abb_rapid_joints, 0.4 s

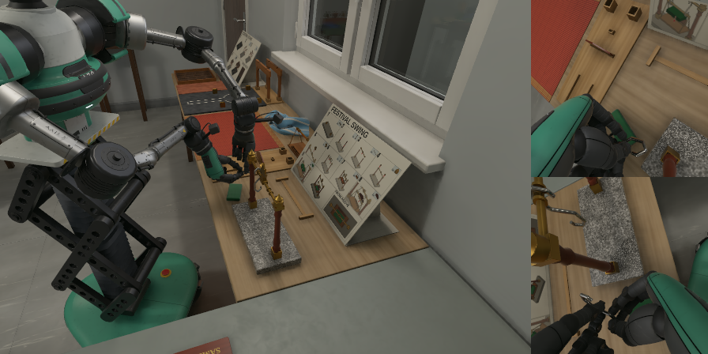R joints 50 2 -91 84 14 -79 -159, 432 155 107, 62 60 -51, 11 -71 -69, 1, tips 15 38 125, 23 54 126, 6 53 126, -10 41 59, -22 40 53. L joints 74 41 -97 91 74 -81 148, 459 158 117, -1 -49 -87, 12 -87 48, 0, tips 15 -37 125, 16 -56 126, 7 -44 68, -10 -41 61, -22 -41 55. Torso joints 335. Base. Camera 643 -688 697, -12 81 -58, 99 15 1
T_ROB_R: MoveAbsJ [50.0,2.0,-91.1,84.2,13.6,-79.5,-158.9], vmax, fine, tool0;
T_ROB_R: g_MoveTo 0.7;
T_ROB_R: Set_thumb [15.4,37.8,124.7];
T_ROB_R: Set_index [23.4,54.3,125.6];
T_ROB_R: Set_middle [6.3,52.7,125.9];
T_ROB_R: Set_ring [-9.8,41.2,58.7];
T_ROB_R: Set_little [-21.6,40.3,53.0];
T_ROB_L: MoveAbsJ [74.3,41.0,-96.5,90.9,74.4,-81.1,148.4], vmax, fine, tool0;
T_ROB_L: g_MoveTo 0.0;
T_ROB_L: Set_thumb [15.1,-37.4,124.9];
T_ROB_L: Set_index [16.4,-56.5,126.3];
T_ROB_L: Set_middle [6.5,-43.5,68.3];
T_ROB_L: Set_ring [-10.3,-40.7,60.8];
T_ROB_L: Set_little [-21.6,-40.5,55.1];
Set_torso [335.3];
Set_base [0.0,0.0,0.0];

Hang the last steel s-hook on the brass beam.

T_ROB_R: g_MoveTo 0.0;
T_ROB_R: Set_thumb [16.3,46.6,122.2];
T_ROB_R: Set_index [22.9,50.7,124.1];
T_ROB_R: Set_middle [5.5,48.4,123.9];
T_ROB_R: Set_ring [-9.8,41.8,58.0];
T_ROB_R: Set_little [-21.3,40.3,52.9];
T_ROB_L: g_MoveTo 8.6;
T_ROB_L: Set_thumb [15.1,-29.7,123.9];
T_ROB_L: Set_index [15.2,-64.4,125.3];
T_ROB_L: Set_middle [6.5,-42.6,71.5];
T_ROB_L: Set_ring [-10.3,-40.7,62.8];
T_ROB_L: Set_little [-20.7,-39.6,58.3];
Set_base [0.1,-0.1,0.0];
